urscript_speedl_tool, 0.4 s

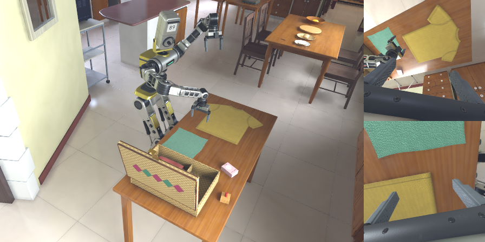R 223 1181 1628, 1 100 4, -89 -1 45, 110. L 289 765 1898, 13 95 -28, 90 0 43, 110. Base. Camera 1287, 5 60 80, 100 -8 0

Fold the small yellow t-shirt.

speedl(in_tool([0.003, -0.007, 0.009, 0.01, 0.07, 0.09]), a=5) # right
rq_move(0) # right
speedl(in_tool([0.000, 0.000, 0.000, 0.00, 0.00, 0.00]), a=5) # left
rq_move(0) # left
set_base([0.000, 0.000, 0.000])
